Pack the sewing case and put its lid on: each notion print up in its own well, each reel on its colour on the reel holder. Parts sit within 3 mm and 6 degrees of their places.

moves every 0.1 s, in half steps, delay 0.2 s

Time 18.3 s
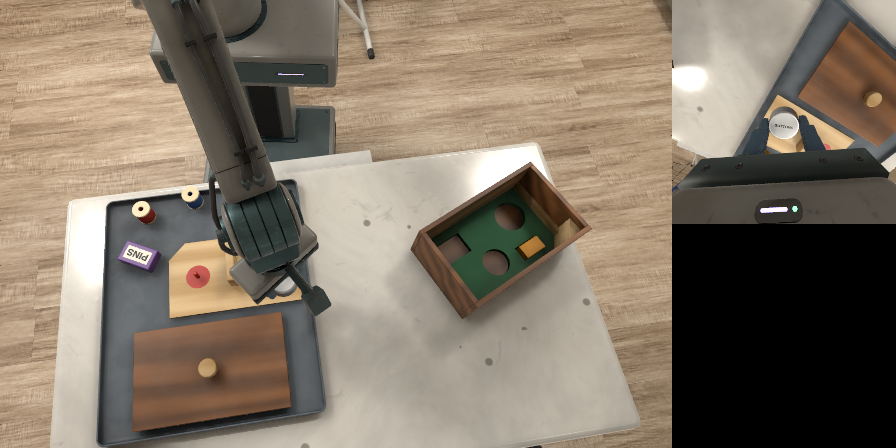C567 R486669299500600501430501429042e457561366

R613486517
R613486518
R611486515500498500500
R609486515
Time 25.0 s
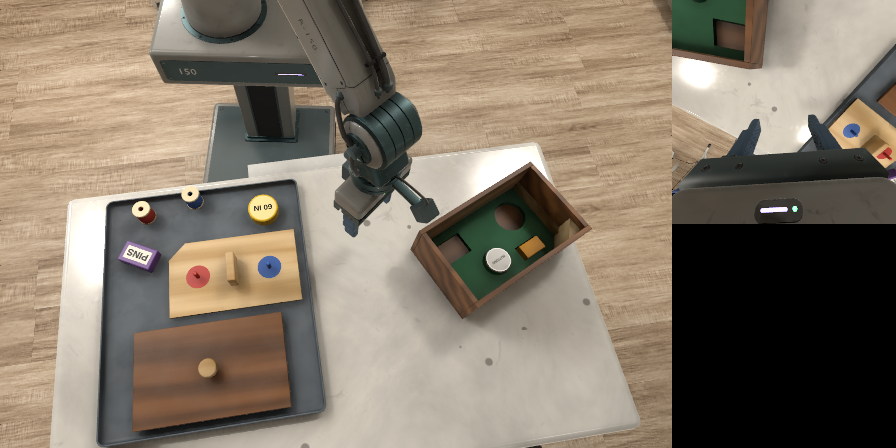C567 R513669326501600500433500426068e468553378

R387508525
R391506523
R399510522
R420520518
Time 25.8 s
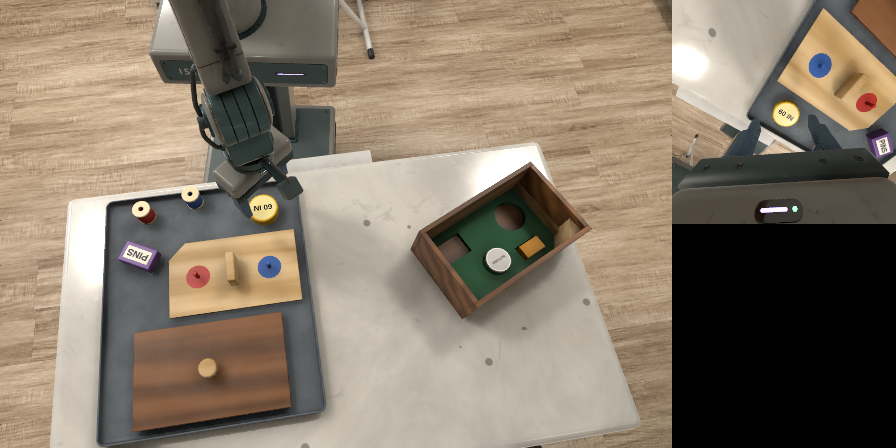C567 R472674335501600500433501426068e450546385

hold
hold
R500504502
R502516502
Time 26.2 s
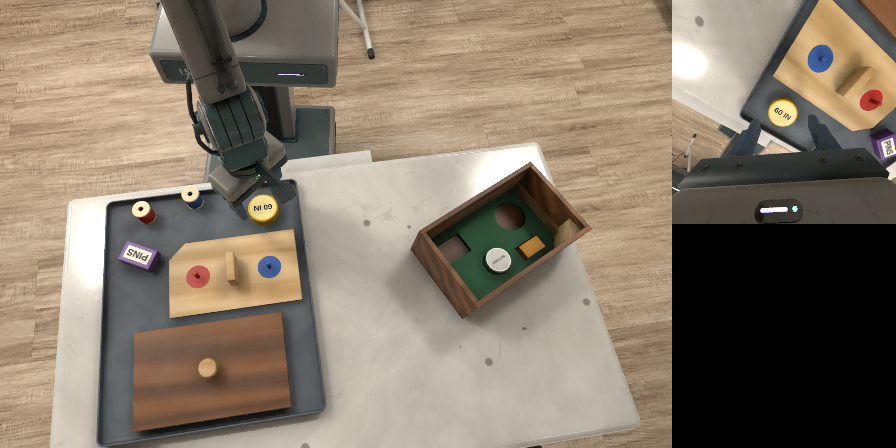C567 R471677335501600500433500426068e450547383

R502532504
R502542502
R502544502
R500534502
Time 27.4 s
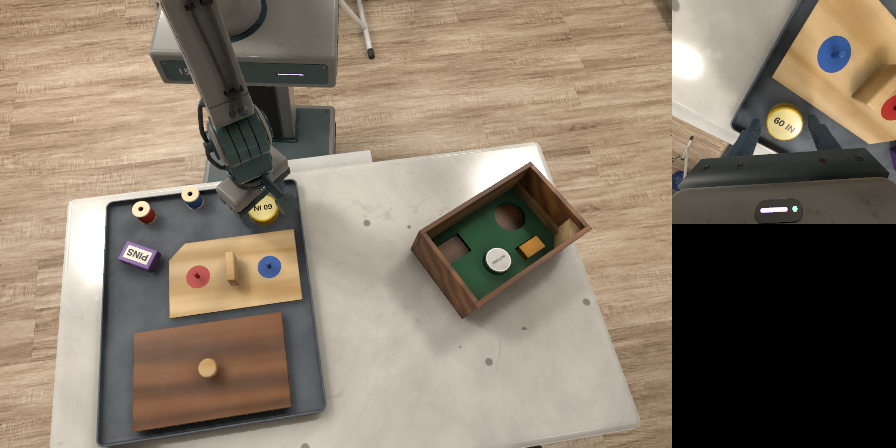C567 R471688336500600500433500426065e453552375

R500500498500500500490
R500490498500500500490
R500474500500500500490
R512454501
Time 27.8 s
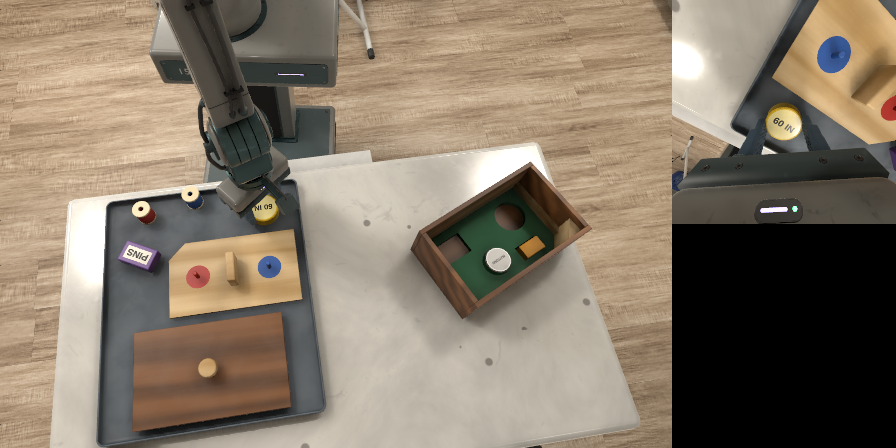C567 R471688336500600500433500426050e453552375

R532438499
R561440498502496500500
R587458499502490500500
R603474496500486500500
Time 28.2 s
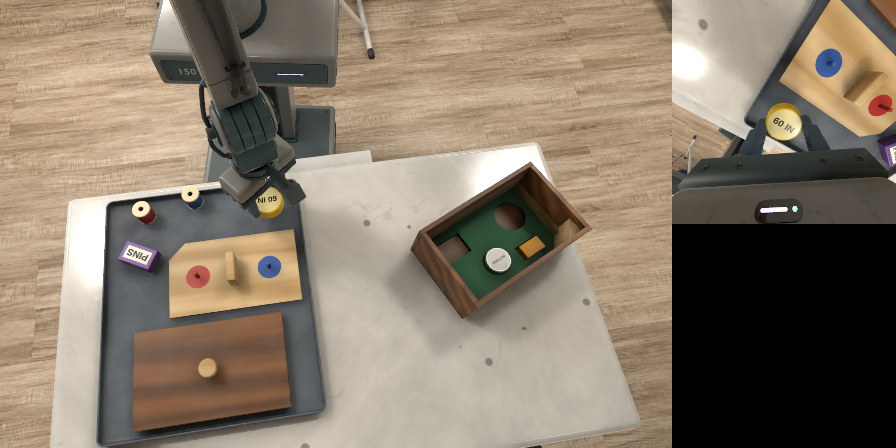C567 R475678336500600500433500426050e452548381

R609480497500484500500
R611480497500482500500
R611480497500482500500
R611480497500484500500
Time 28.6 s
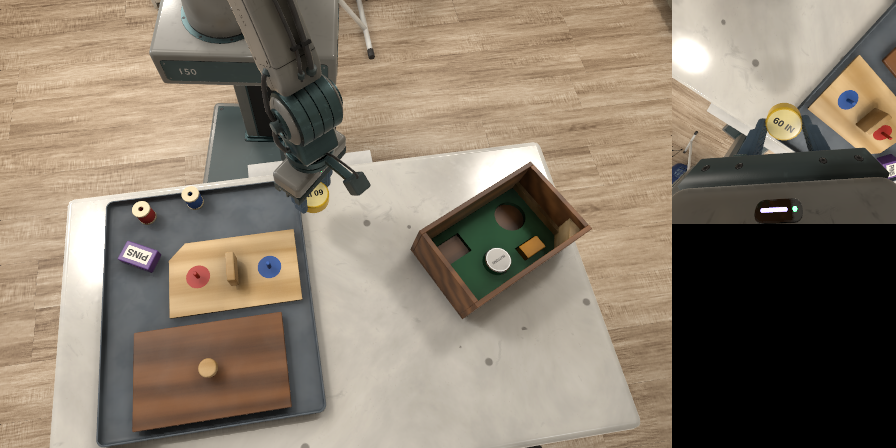C567 R496672335500600501441501419050e460548383

R611480497500484500500
R609478497500482498500
R609478497500482498500
R609478497498482500500
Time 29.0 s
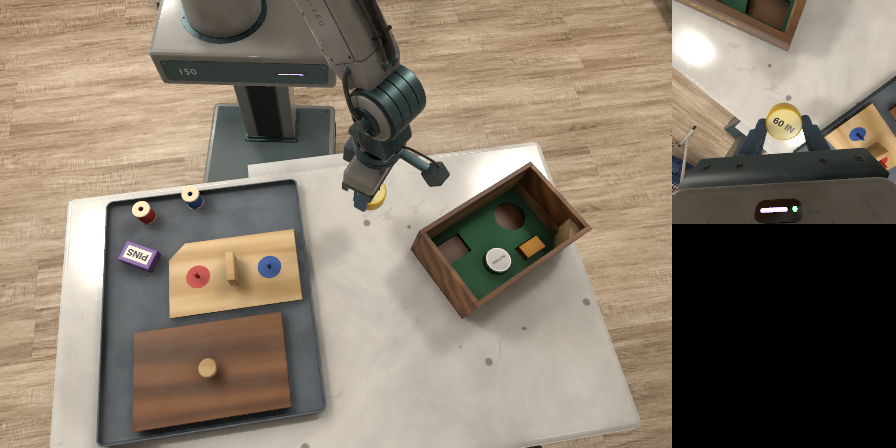C567 R519668335499600501451500413050e470551381

R611480497498482500500
R611482497500484500500
R609482497500484498500
R611482497500482498500
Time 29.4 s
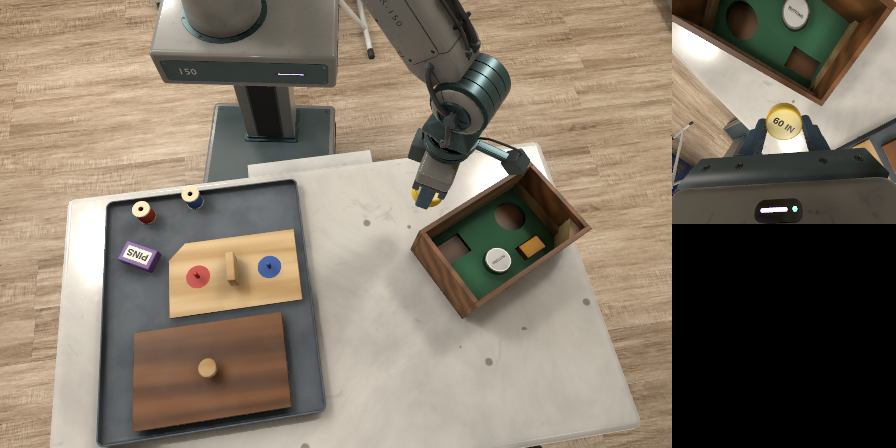C567 R542664335499600500463500407050e480557378

R611480499500482500500
R605482497500484500500
R595486496498488500500
R575500498498492498500
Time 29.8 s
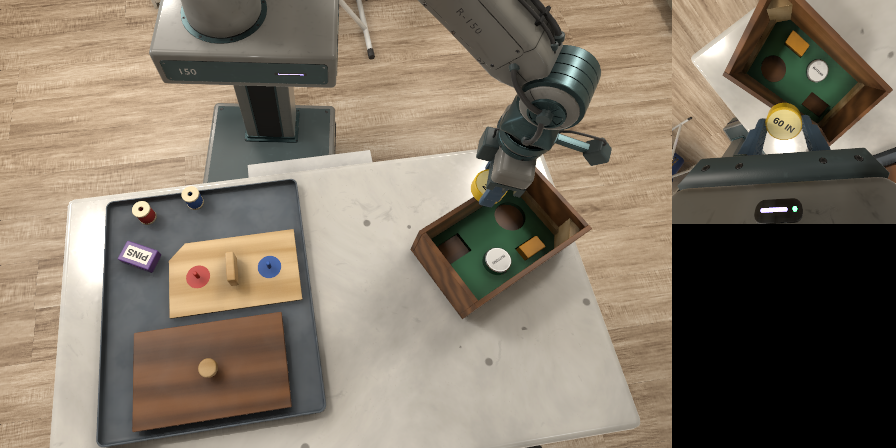C567 R565660334499600501475501403050e492566375

R552518499
R530530499
R512528499
R502518500
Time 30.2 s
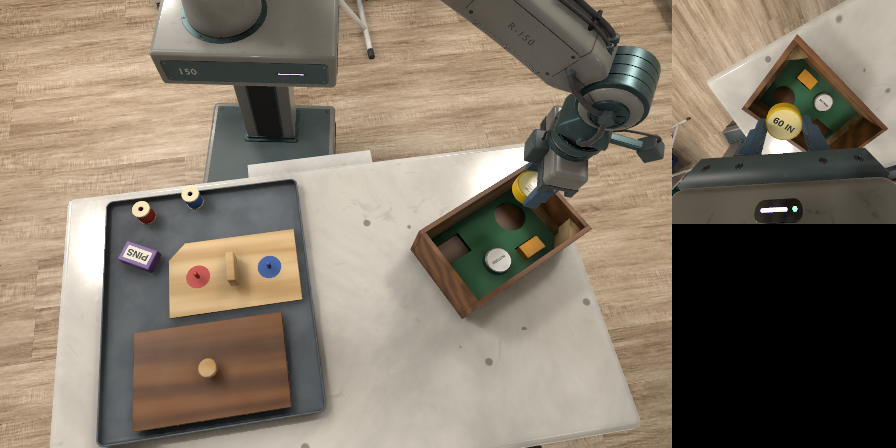C567 R579661334500600501479500402050e503577374

hold
R500502500
hold
hold
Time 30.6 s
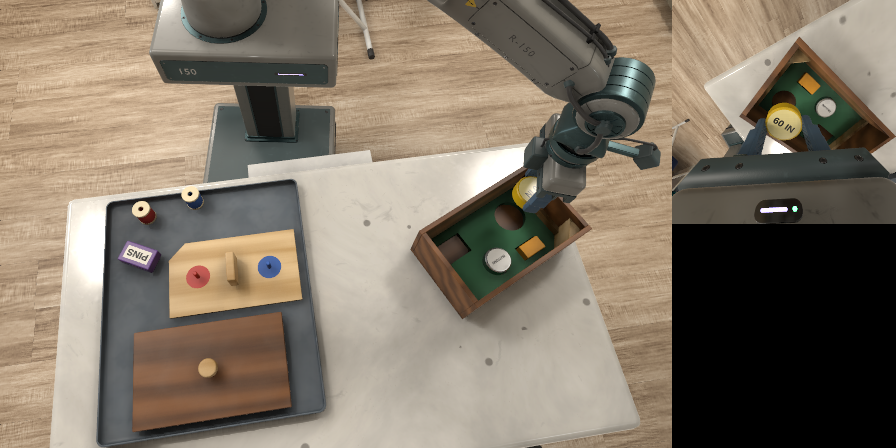C567 R580665334500600500479500402050e505580374

hold
R498512500
R498530500
R498552500
R500566500
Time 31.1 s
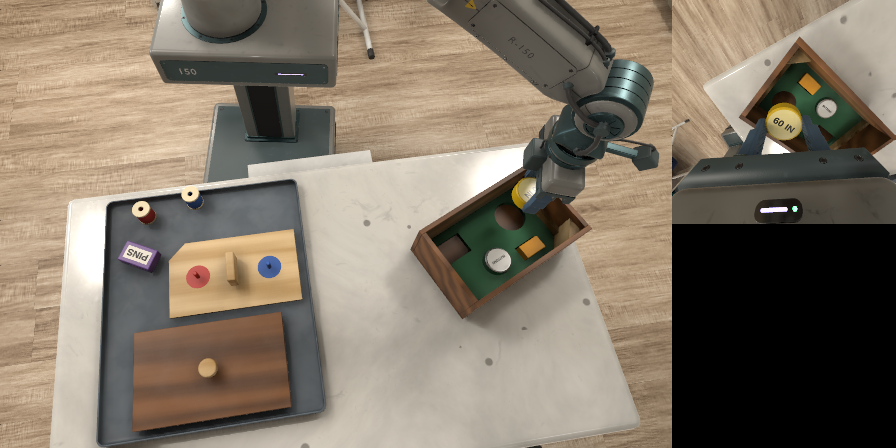C567 R580666334500600500479500402050e505580374

R500566500
R500556500
R498540500
R498526500
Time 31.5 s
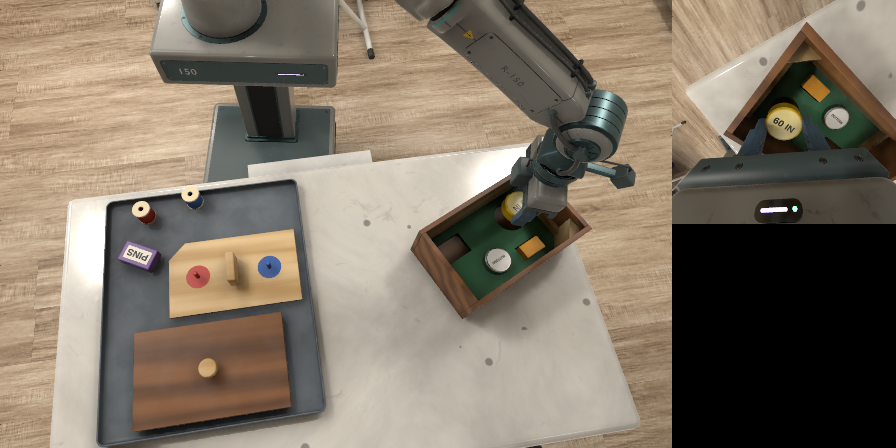C567 R580679334500600501479501402050e507585372

R500512500
R500504500
hold
hold
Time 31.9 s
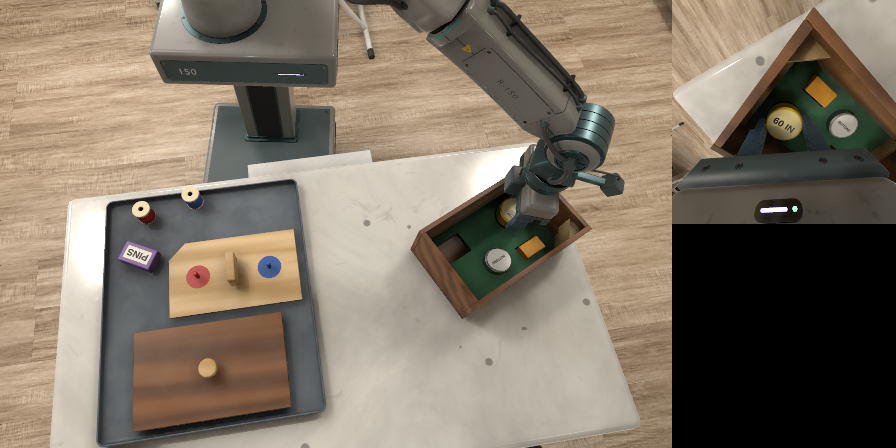C567 R580684334500600500479500402050e508588371

R500500500
R500502502
R500506502
R500508500
R500510500
R498512500
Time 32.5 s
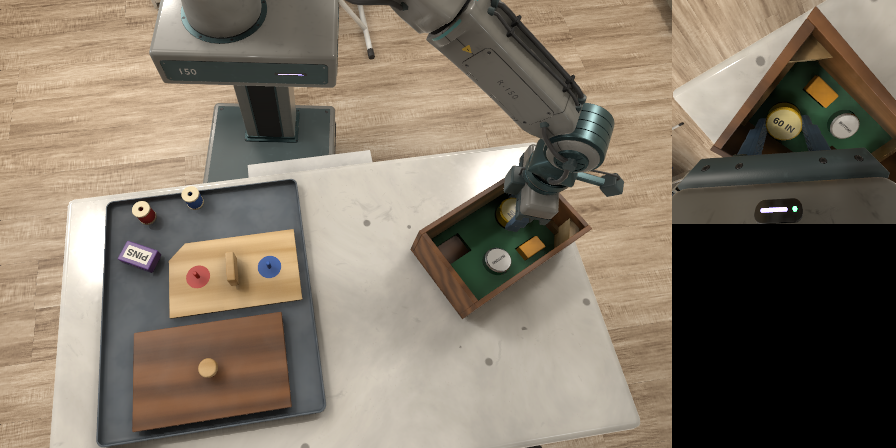C567 R580685334500600500479500402050e509588371

R498512500
R498510500
R500506500
hold
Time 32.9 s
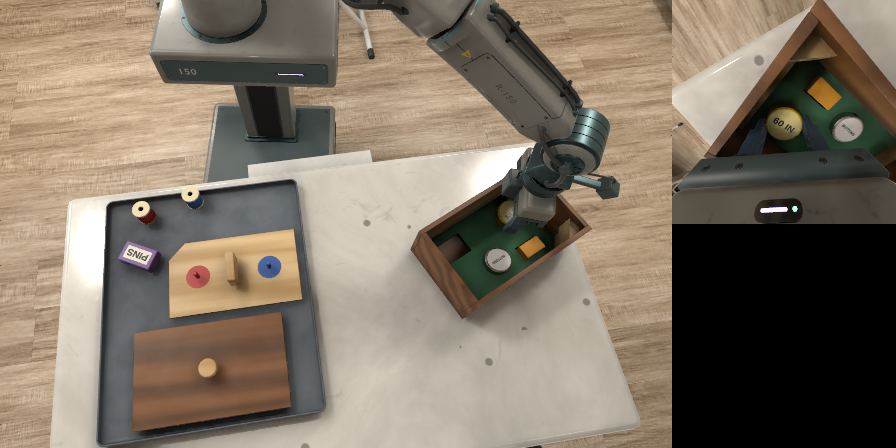C567 R580687334500600500479500402050e509589370

hold
R500502500500500500514
R500502500500500500510
hold
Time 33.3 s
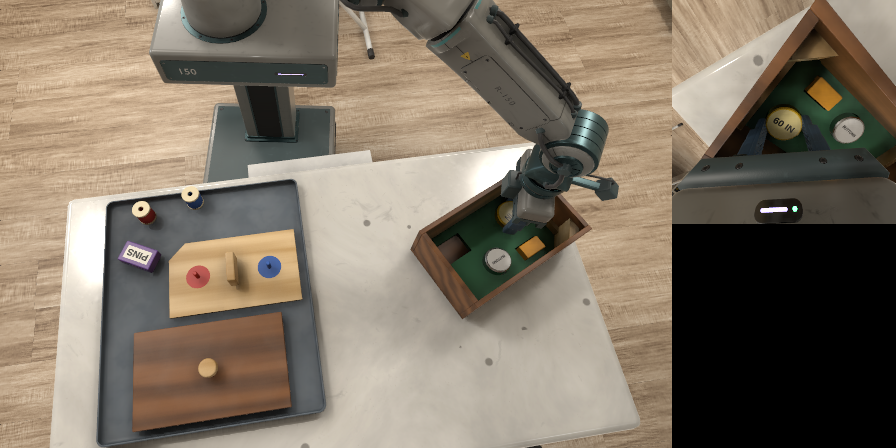C567 R580687334500600500479500402050e509590370

hold
R500496500
R500480500
R500456502
R500424502
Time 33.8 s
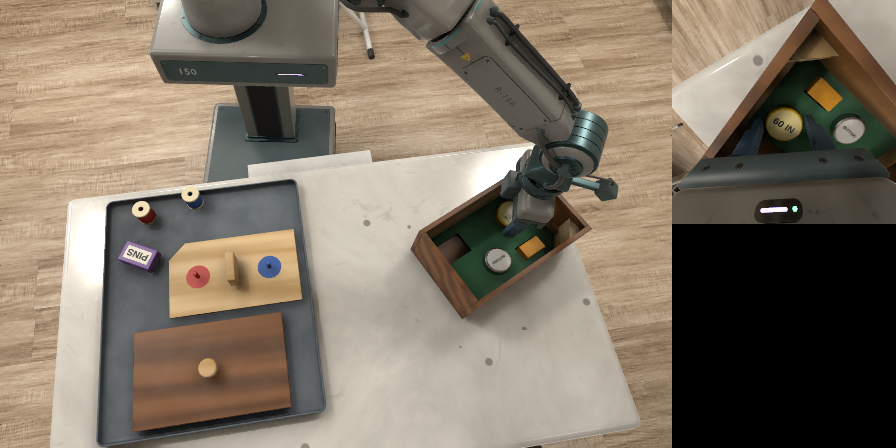C567 R580688334500600500479500402060e509590370

R496404500
R488404499
R474422497
R446454495
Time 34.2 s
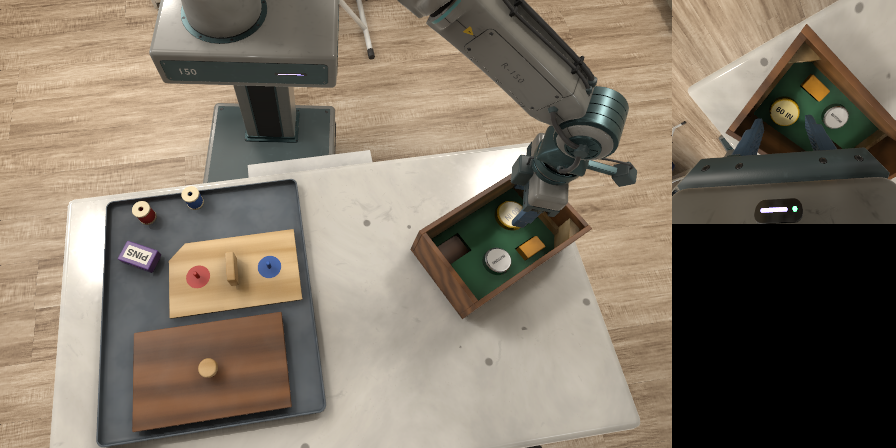C567 R580674334500600500479500402060e506583372

R417482489500502502492
R395498487
R387504486
R383506486502502500500
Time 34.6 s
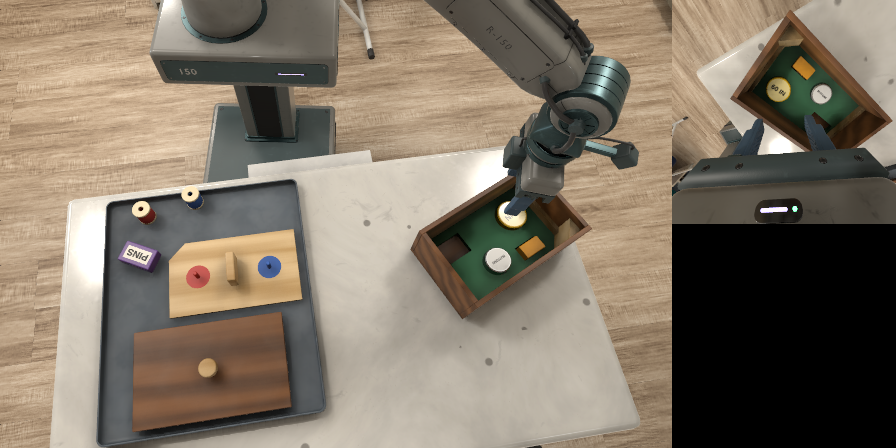C567 R569663333500600500479500402052e498572374

R383506486
R385506486500504500500
R387506486
R387506486500504500500
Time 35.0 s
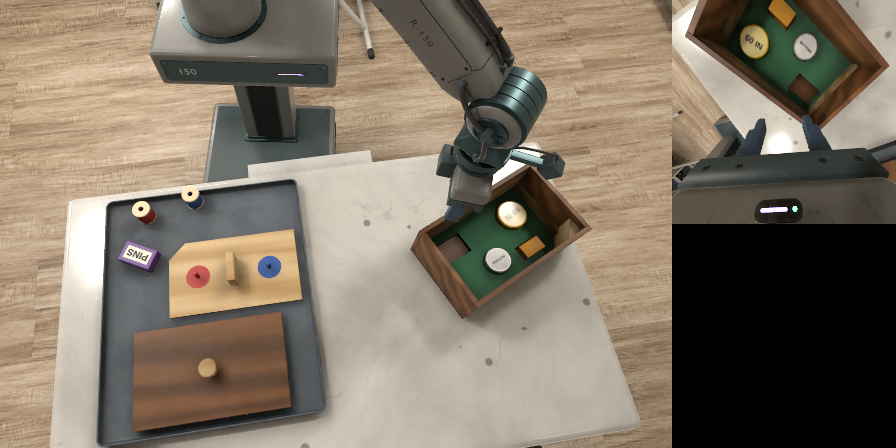C567 R546664330500600500478500403052e483562374

R385506486e433474503
R385506484
R385506484500502502500
R387508486502504502500
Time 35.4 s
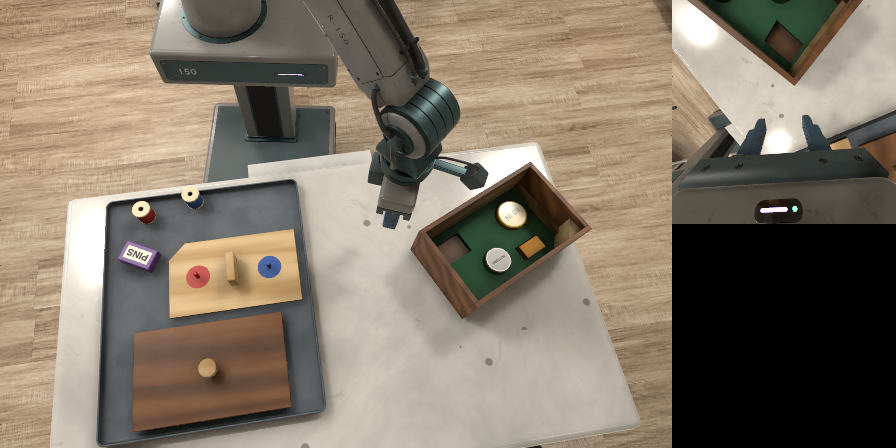C567 R522666327500600500475500403052e470555376

R387508486
R385506484500502500500
R385504484500504500500
R385504486
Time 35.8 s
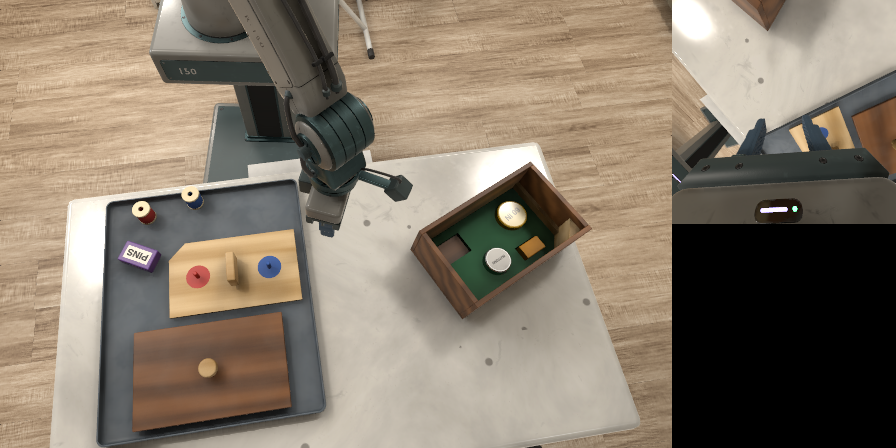C567 R499667324500600501474501404052e458551377

R385506486
R385506486500502500500
R385504486500504500500
R385506486
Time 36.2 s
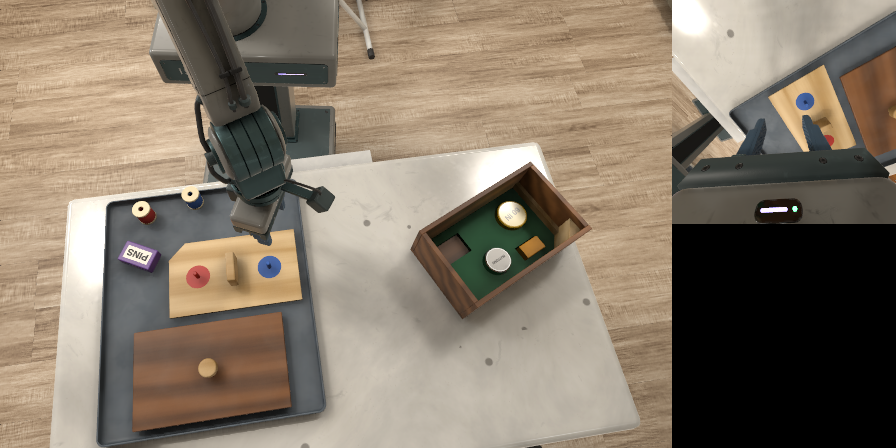C567 R475668321500600501472501404052e447550379

R385506486500502500500
R385506486500504502500
R385506486
R389508487
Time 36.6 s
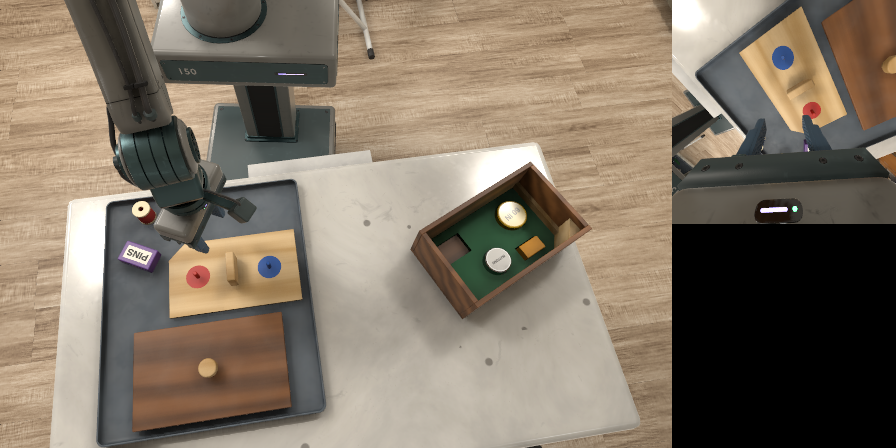C567 R451669318501600501470501405052e436550380

R395512487500502500500
R417520490
R442528494
R470530497
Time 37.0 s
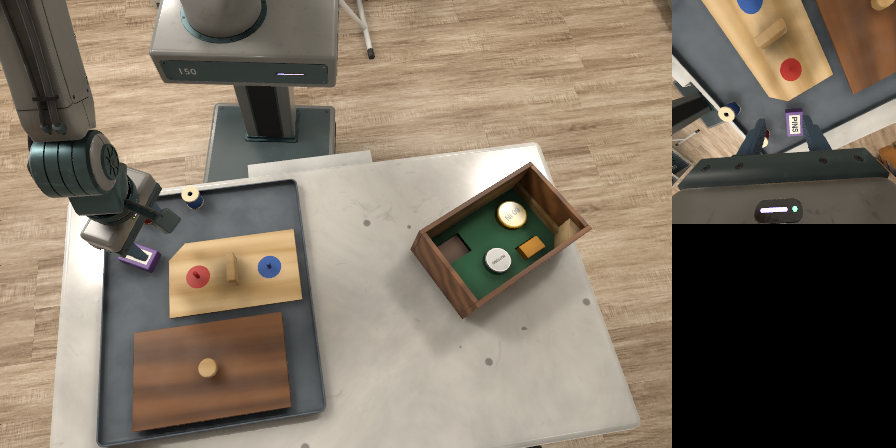C567 R428671315500600501468501405052e426552379

R488524499
R498514500
hold
hold
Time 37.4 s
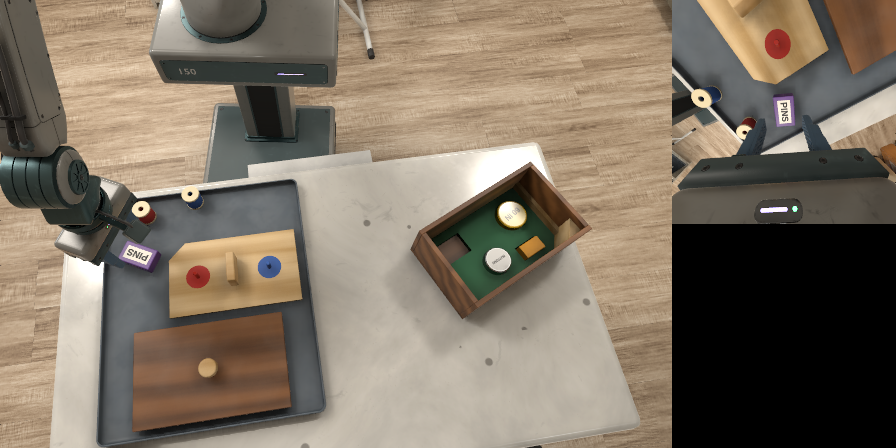C567 R420677314500600501468501405052e421556376

R500502500
R500516500
R500532500
R500542500
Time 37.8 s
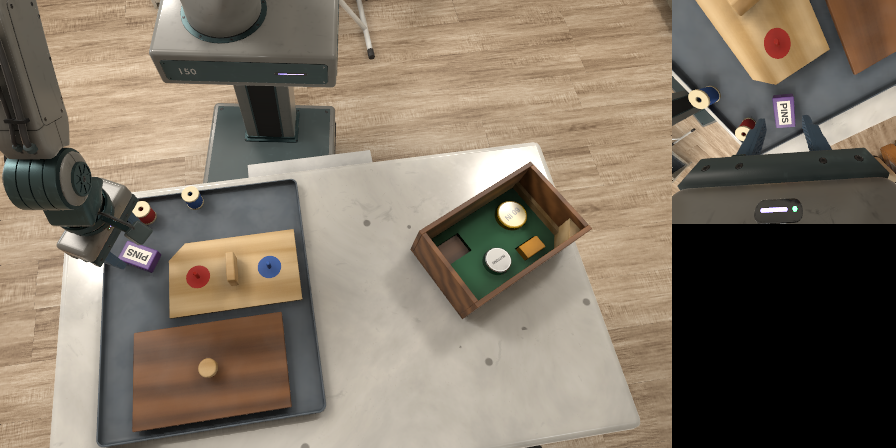C567 R420678314500600501468501405052e421556376

R500544500
R500536500
R500524500
hold
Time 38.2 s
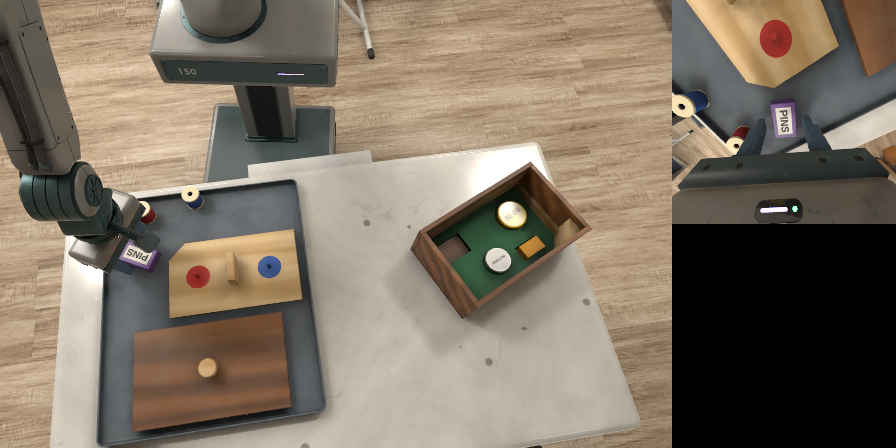C567 R420686314500600501468501405052e420560372

hold
hold
R500500500500500500460
R500500500500500500460
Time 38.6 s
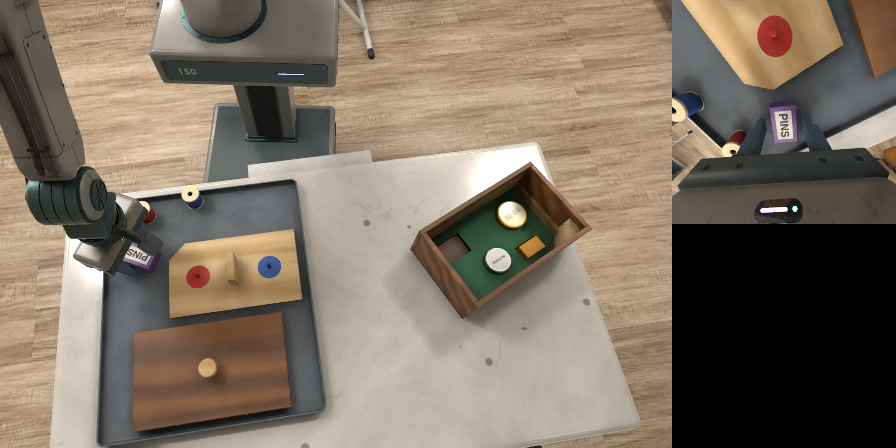C567 R420688314500600501468501405052e420562370

R500500500500500500463
hold
R500490500
R502472500
R514452501
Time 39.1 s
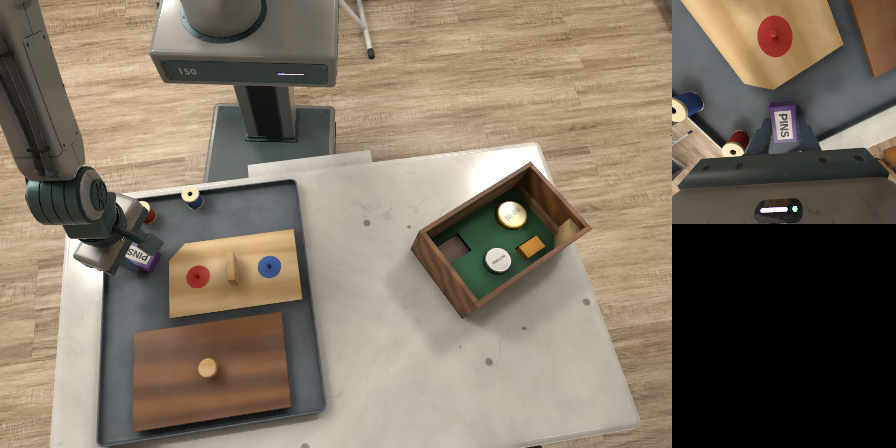C567 R420688314500600501468501405035e420562370

R536438502500498500500
R566444503500494500500
R596460502500486500500
R612478503500480500500
